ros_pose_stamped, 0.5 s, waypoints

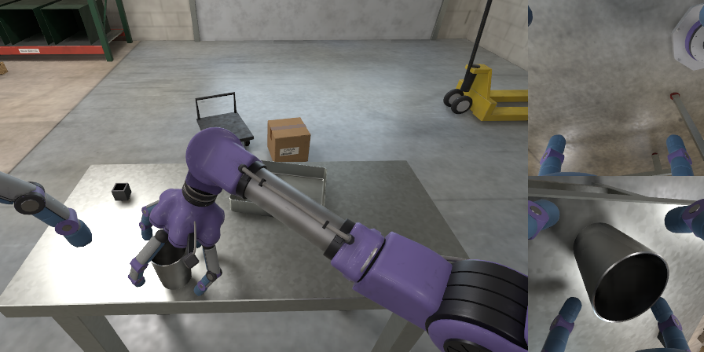R 765 -264 55, 32 27 -91, 95 -13 29, 139, tips 0 -84 179, 75 0 179, 0 75 179, -75 0 179. L 736 -22 330, 0 0 -100, -46 -89 0, 195, tips 0 110 179, 110 0 179, 0 -110 179, -110 0 179. Camera 412 -44 576, 40 -66 -64, -85 -52 0
right_pose: {position: {x: 0.7649, y: -0.2635, z: 0.0553}, orientation: {x: 0.719, y: 0.661, z: 0.215, w: 0.008}}
right_gripper: {position: 0.1390}
right_thumb: {thumb_x: 0.0000, thumb_y: -0.0838, thumb_z: 0.1790}
right_index: {index_x: 0.0751, index_y: 0.0000, index_z: 0.1790}
right_middle: {middle_x: 0.0000, middle_y: 0.0748, middle_z: 0.1790}
right_ring: {ring_x: -0.0751, ring_y: 0.0000, ring_z: 0.1790}
left_pose: {position: {x: 0.7356, y: -0.0216, z: 0.3303}, orientation: {x: -0.971, y: 0.239, z: -0.001, w: 0.000}}
left_gripper: {position: 0.1954}
left_thumb: {thumb_x: 0.0000, thumb_y: 0.1098, thumb_z: 0.1788}
left_index: {index_x: 0.1099, index_y: 0.0000, index_z: 0.1788}
left_middle: {middle_x: 0.0000, middle_y: -0.1099, middle_z: 0.1788}
left_ring: {ring_x: -0.1099, ring_y: 0.0000, ring_z: 0.1788}

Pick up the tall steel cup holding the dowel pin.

right_pose: {position: {x: 0.7647, y: -0.2635, z: 0.0508}, orientation: {x: 0.720, y: 0.660, z: 0.215, w: 0.010}}
right_gripper: {position: 0.1095}
right_thumb: {thumb_x: 0.0000, thumb_y: -0.0694, thumb_z: 0.1790}
right_index: {index_x: 0.0574, index_y: 0.0000, index_z: 0.1790}
right_middle: {middle_x: 0.0000, middle_y: 0.0573, middle_z: 0.1790}
right_ring: {ring_x: -0.0575, ring_y: 0.0000, ring_z: 0.1790}
left_pose: {position: {x: 0.7356, y: -0.0215, z: 0.3302}, orientation: {x: -0.971, y: 0.239, z: -0.001, w: 0.000}}
